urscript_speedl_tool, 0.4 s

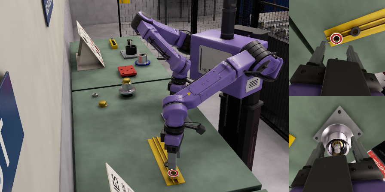R 125 684 1276, -7 100 3, 38 0 93, 72. L 80 684 871, 0 100 0, 30 0 95, 58. Base. Camera 766, -2 44 90, 100 4 0

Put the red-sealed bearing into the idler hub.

speedl(in_tool([0.001, 0.000, -0.020, 0.00, 0.00, 0.00]), a=5) # right
rq_move(59) # right
speedl(in_tool([0.000, 0.000, 0.000, 0.00, 0.00, 0.00]), a=5) # left
rq_move(98) # left
set_base([0.000, 0.000, 0.000])
